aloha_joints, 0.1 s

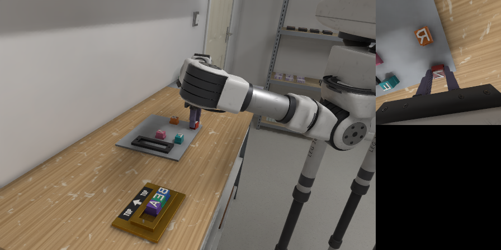R joints 4 104 92 111 78 83 -71, 477 -402 31, 1 0 -100, -67 -74 0, 30. Torso joints 585. Camera 793 485 463, -28 -86 -43, -96 27 9
[0.070, 1.808, 1.609, 1.929, 1.366, 1.457, -1.247, 0.27, 0.585]

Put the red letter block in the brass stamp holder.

[0.069, 1.808, 1.608, 1.929, 1.366, 1.457, -1.247, 0.22, 0.585]
